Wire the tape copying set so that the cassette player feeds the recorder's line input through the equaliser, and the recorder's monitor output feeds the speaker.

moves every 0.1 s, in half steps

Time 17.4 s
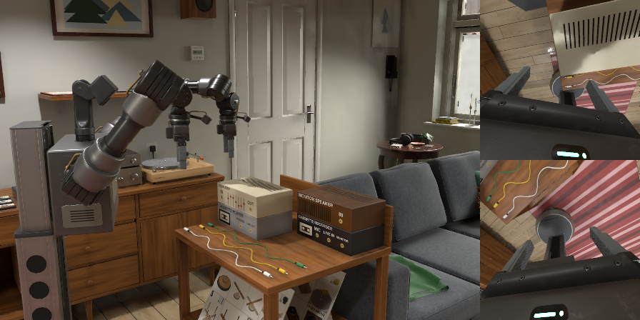C512 R454581619500600500520500402110e450517556 L488595732500600500520500402110e427527745

R500502500 L500502500
B500500497
B501500489
B501500479
L500512496 B500500469
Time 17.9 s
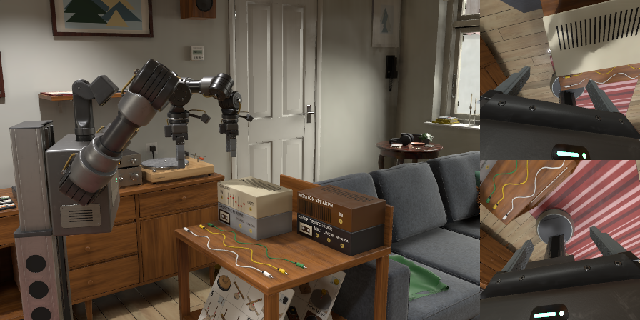C512 R453580616500600500516500401110e447517554 L492594727500600500516500401110e430527743

R499512494 B500500460
L498510496 B500500452
B500499444
L503512496 B500499437
B500499432
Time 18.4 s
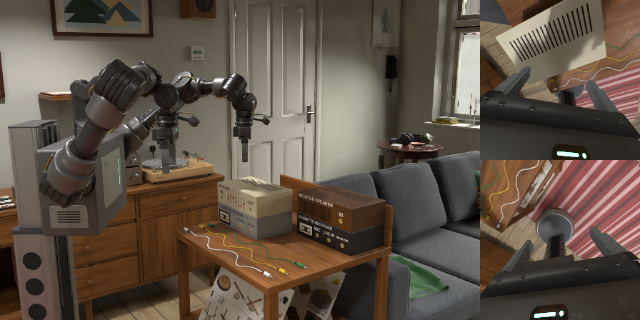C512 R447580597500600500496500400110e430517539 L506594698500600500496500400110e448527728

B500499428
B500499423
R497512499 B500499420
B499499418
B499498418
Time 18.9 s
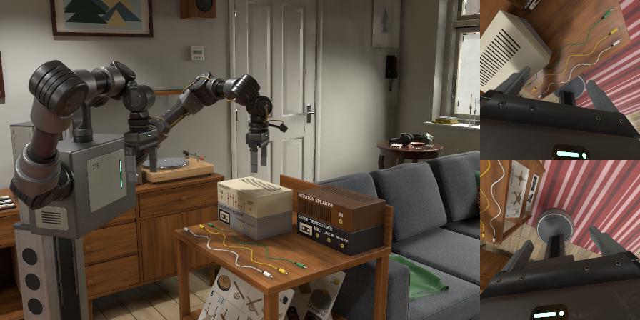C512 R431580574500600500467500406110e398517523 L517594653500600500467500406110e470527699

B500498418
B500498421
B499498425
L500512500 B499498429
B500498433
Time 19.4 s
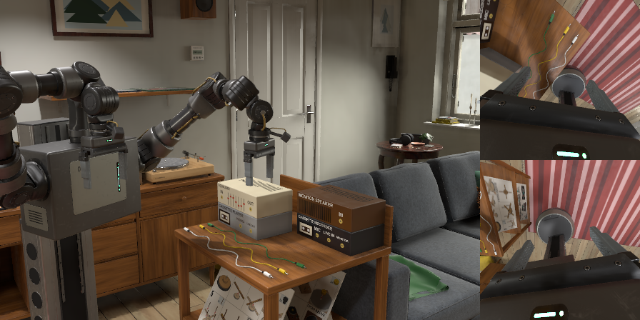C512 R409580557500600500442500419110e363517517 L515594608500600500442500419110e482527664

B500498442
B499498450
B499498458
L500512504 B499498466
R501512502 B499498475
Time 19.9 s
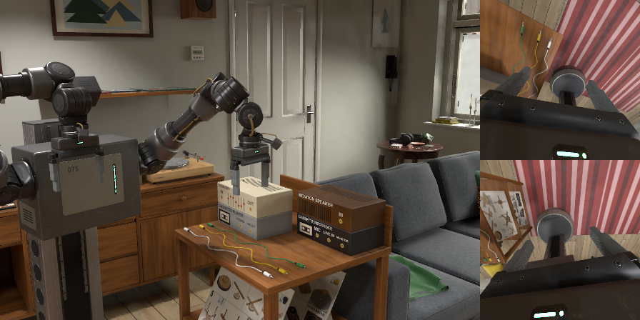C512 R395580550500600500429500429110e342517518 L508594584500600500429500429110e485527642

R503512501 L503512501 B499498485
L504512503 B501498494
B507498500
B518498502
B530499506
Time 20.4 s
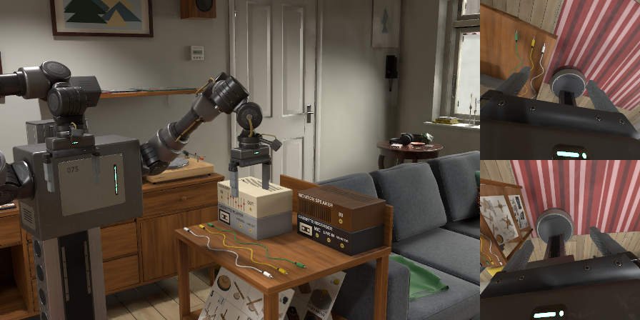C512 R394579547501600500427500432110e339517517 L508593577500600500427500432110e487527634

B541499513
B550500513
B557500513
B563501513
B566501512
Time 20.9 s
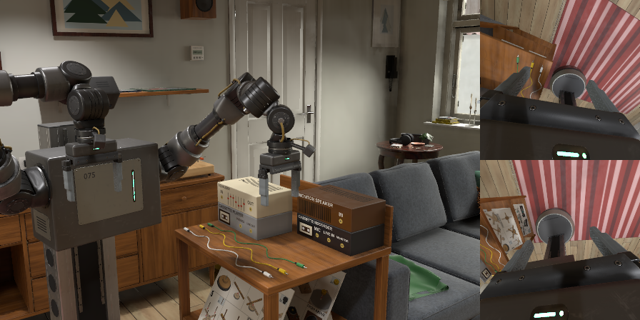C512 R416580524500600500427500431110e358517496 L530593555500600500427500431110e506527615

B567502510
B565502508
L499510503 B562502507
B555502505
B548502504
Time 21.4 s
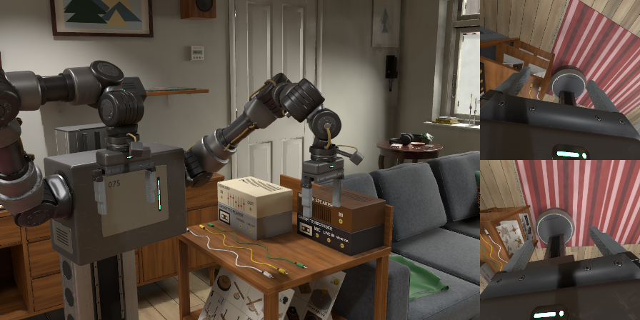C512 R441580500500600500428500430110e383517472 L554594533500600500428500430110e529527593

B538502502
R497510504 B527502501
B515502499
B505502499
B500502503
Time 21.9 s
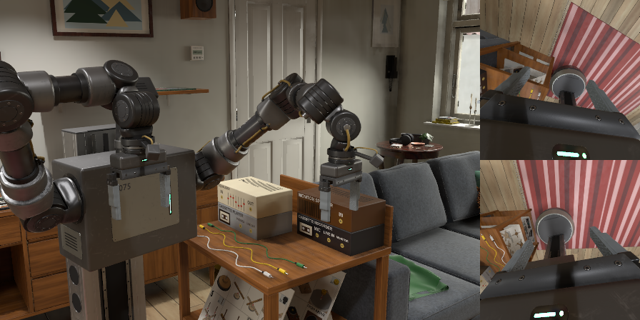C512 R448580493500600500429500430110e393517463 L561594527500600500429500430110e538527585

B499502511
B500502519
B500502527
R504512500 L504514503 B500502534
B500502541
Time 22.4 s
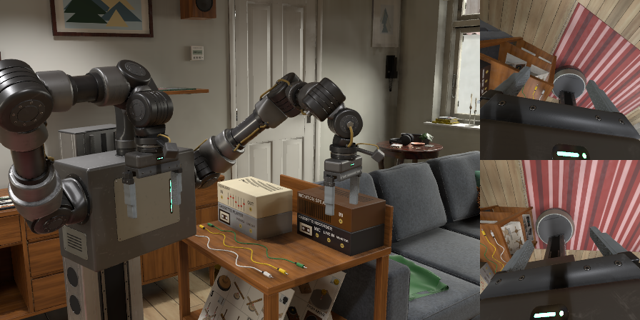C512 R456580497500600500436500423110e402517462 L565594541500600500436500424110e538527595

B500502548
R501512502 B500502553
B500502559
L501512502 B499502564
B499502568
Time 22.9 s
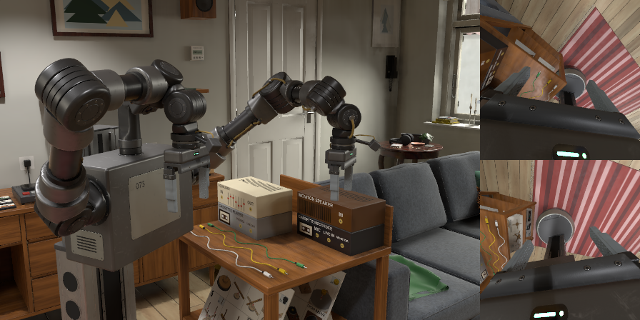C512 R474580508500600500453500412110e428517462 L571594574500600500453500412110e533527620

L499510503 B500502573
B500502577
R501512502 B499502580
B499502582
B499502584
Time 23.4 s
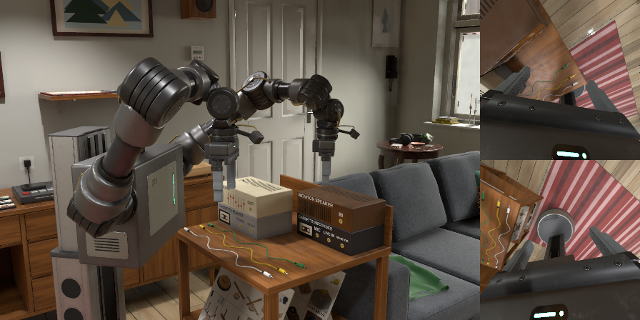C512 R494580529500600500481500402110e462517471 L567594621500600500481500402110e518527653

B499502584
L498512501 B499502586
R500512500 B499502585
B499502585
B499503583
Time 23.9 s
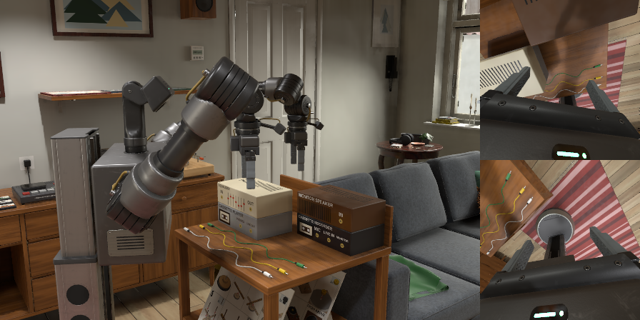C512 R507580557500600500513500401110e495517492 L548594667500600500513500401110e491527682

B498503582
B498503578
B498503577
B498503572
B497503567
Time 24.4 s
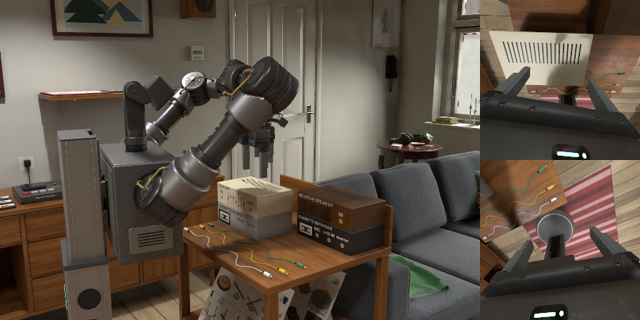C512 R511580585500600500540500408110e519517520 L520594702500600500540500408110e460527700

B497503563
B498503560
L501510497 B498504553
R500512500 B498504546
R501512497 B498504540
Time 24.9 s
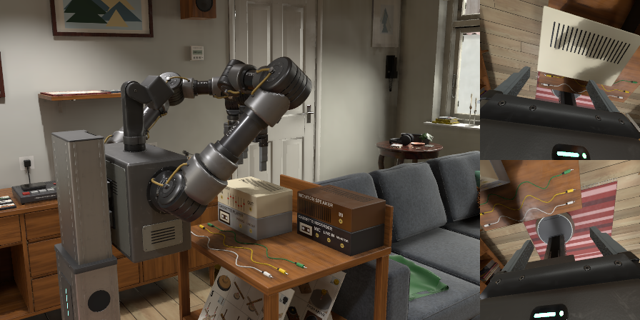C512 R509580604500600500558500418110e529517542 L494594720500600500557500418110e435527707

B499504534
B499504527
B499504519
L502512499 B499504511
R501512497 L503512496 B500504505
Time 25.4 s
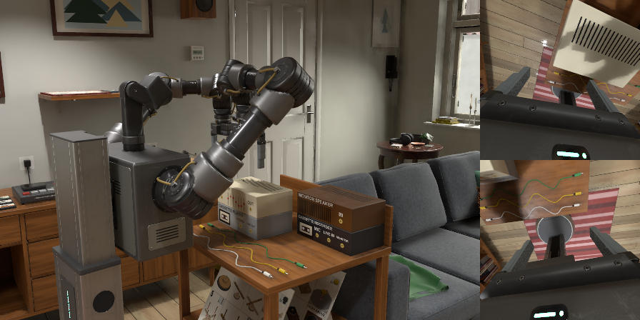C512 R507580611500600500564500423110e532517553 L483594726500600500564500423110e424527708

hold
R501512497
hold
hold
hold
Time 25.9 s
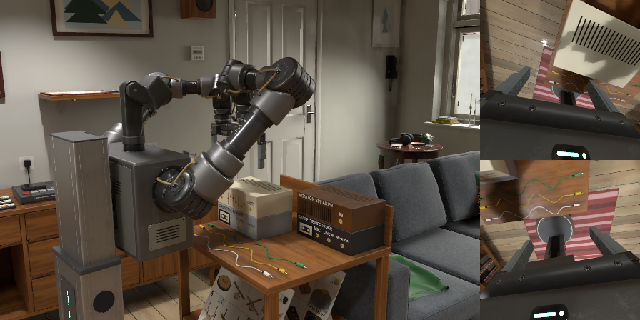C512 R507580610500600500564500423110e533517553 L483594725500600500564500423110e423527708

hold
R500502500 L500502500 B500500500
R500498500 L500498500
R497498499e497488499 L499496498e499486498
R498494501e503480501 L499494498e498480501
R500486500e503472501 L500486500e499472503
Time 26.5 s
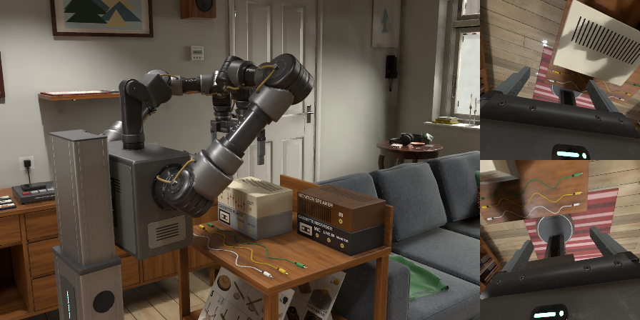C512 R506577610500600500564500423110e532514552 L483591725500600500564500423110e423524707

R500478500e502466499 L500480500e501468502
R500472500e500460500 L500472500e500460500
R500464500e497456499 L500464500e501454497
R500458500e495452498 L499458498e503452492
R500458500e494452496 L499458498e502450495
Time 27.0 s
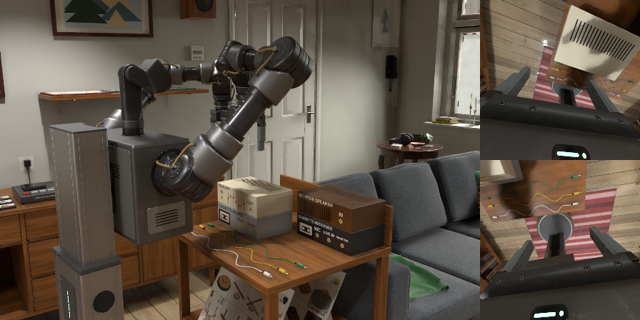C512 R507565610500600500564500423110e531503552 L483579725500600500564500423110e424513707

R499464498e497454499 L500462500e501454497
R500468500e500456500 L500466500e500456500
R500470500e501458502 L500470500e500458500
R500470500e500458500 L500470500e500458500
R500468500e499458498 L500468500e500458500
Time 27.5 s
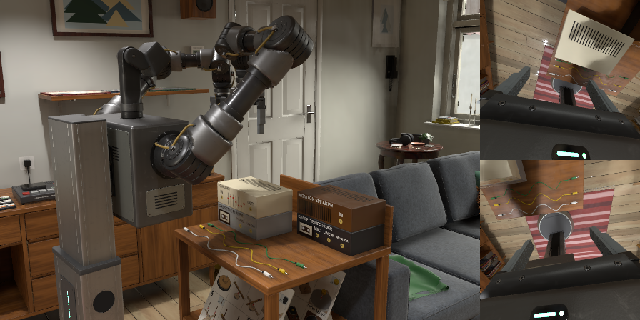C512 R507553610500600500564500423110e531491552 L483566725500600500564500423110e424501706

R500466500e499456498 L500466500e500456500
R500464500e500454500 L500466500e500454500
R500466500e500454500 L500466500e500454500
R500466500e500454500 L500464500e499454498
R500464500e500454500 L500464500e499454498
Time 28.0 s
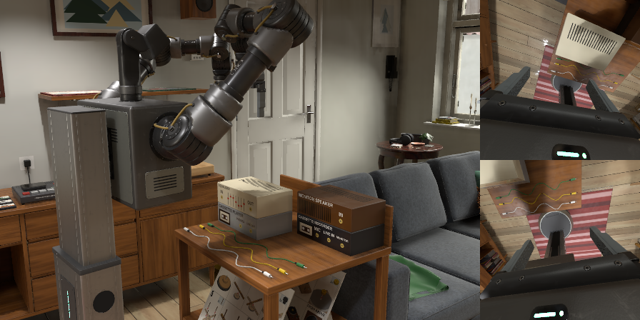C512 R507540610500600500564500423110e531478552 L483554725500600500564500423110e424489706

R500464500e499456498 L499464498e499454498
R500468500e501456502 L499468498e498456501
R499468498e500458500 L500468500e500456500
R500466500e500456500 L500468500e500456500
R500466500e499456498 L500466500e500454500
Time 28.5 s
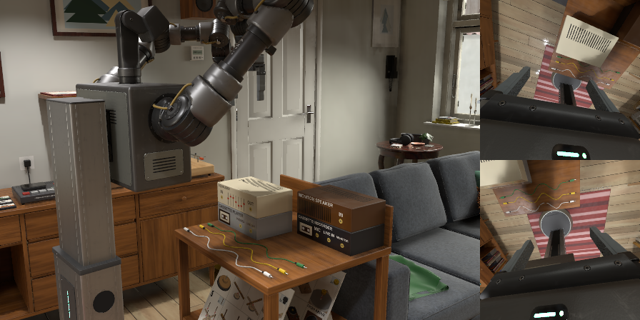C512 R507528610500600500564500423110e531466552 L483542725500600500564500423110e424476706

R500466500e500456500 L500466500e500456500
R500468500e500456500 L500466500e500456500
R500466500e499456498 L500466500e499454498
R500466500e500456500 L500468500e500456500
R500466500e500456500 L500468500e500456500
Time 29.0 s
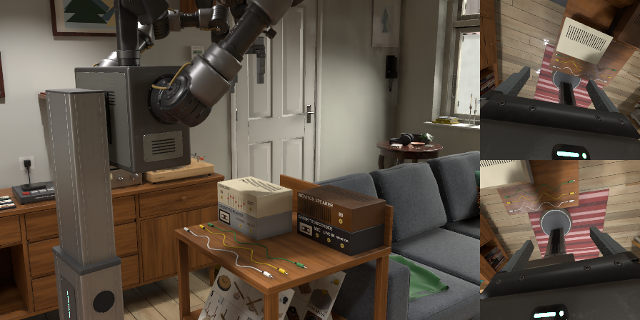C512 R507516610500600500564500423110e531454552 L483530725500600500564500423110e424464706

R500468500e500458500 L500468500e498456501
R500468500e500456500 L500466500e500456500
R500466500e499456498 L499466498e500456500
R499466498e500456500 L499466498e500456500
R499470498e503458501 L498468501e498458501
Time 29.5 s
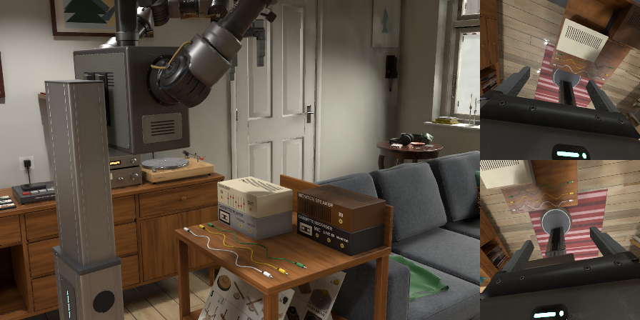C512 R507504610500600500564500423110e531442552 L483518725500600500564500423110e424452706

R500474500e503460501 L498474501e499460503
R500480500e505464502 L500482500e499464507
R500488500e505472502 L500490500e498472505
R500498500e503484501 L500496500e499484503
R500504500 Le500494500
